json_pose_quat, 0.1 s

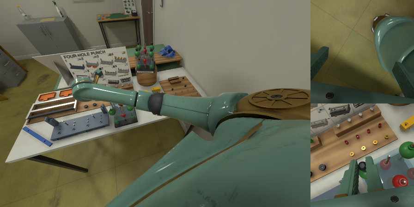R 617 -99 981, 54 -39 -74, -59 -81 0, 14. L 97 335 749, 0 0 -100, 0 -100 0, 110. Base. Head -38 51. Camera 109 -47 1417, 49 -39 -78, -62 -79 0
{"right": {"position": [0.617, -0.099, 0.981], "rotation": [0.110, 0.888, -0.288, 0.341], "gripper": 0.014}, "left": {"position": [0.097, 0.335, 0.749], "rotation": [0.000, -1.000, 0.000, 0.001], "gripper": 0.110}, "base": [0.000, 0.000, 0.000], "head": [-0.666, 0.892]}

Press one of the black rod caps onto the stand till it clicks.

{"right": {"position": [0.618, -0.099, 0.981], "rotation": [0.109, 0.889, -0.287, 0.340], "gripper": 0.007}, "head": [-0.664, 0.892]}
